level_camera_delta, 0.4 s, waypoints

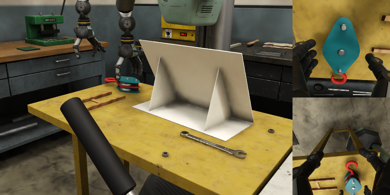R -309 261 1460, 0 100 0, 68 0 73, 72, tips 0 -46 145, 23 103 129, 0 44 147, -23 102 129. L -86 327 1307, 0 100 0, -66 0 -75, 101, tips 0 60 145, 23 -58 147, 0 -59 147, -23 -58 147. Base. Camera 1263, 0 32 95, 100 0 0

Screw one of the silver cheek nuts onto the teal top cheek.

R500500500t500500500i500500500r500500500 L500459501500500500501t500501500i500500500m500500500r500500500
